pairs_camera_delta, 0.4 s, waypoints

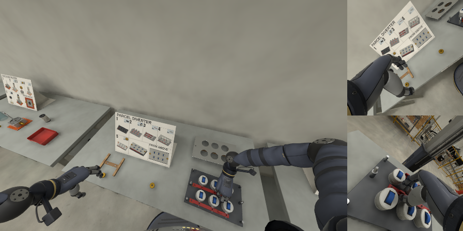R 263 430 635, -7 73 68, -34 62 -71, 14, tips 15 32 125, 24 61 125, 7 62 126, -10 41 59, -22 40 54. L -348 291 489, 0 70 72, -40 66 -64, 63, tips 15 -8 124, 24 -86 125, 6 -85 125, -10 -40 66, -22 -39 59. Base. Camera 798, 0 -70 -71

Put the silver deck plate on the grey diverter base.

R: position x=+0 y=-7 z=-7 grip=+1 thumb thumb_x=+0 thumb_y=-1 thumb_z=+0 index index_x=+0 index_y=+0 index_z=+0 middle middle_x=-1 middle_y=+0 middle_z=+0 ring ring_x=+0 ring_y=-1 ring_z=+6 little little_x=+1 little_y=-2 little_z=+4 | L: position x=+0 y=+0 z=+0 grip=+1 thumb thumb_x=+0 thumb_y=+0 thumb_z=+0 index index_x=+0 index_y=+0 index_z=+0 middle middle_x=+0 middle_y=+0 middle_z=+0 little little_x=+0 little_y=+0 little_z=+0 | base forward=+0 left=+0 turn_left=+0.0
